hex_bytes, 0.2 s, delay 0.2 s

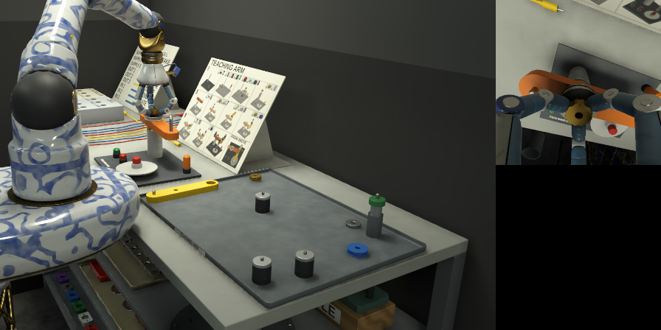R -262 362 1497, 0 100 0, 33 0 -94, 26, tips 0 -21 131, 19 10 132, -18 11 132. Base. Camera 499, 1 32 95, 100 -3 0

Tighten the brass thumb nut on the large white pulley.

8008008008077FC8F0D348007B282887684084D78D84D84D800800800
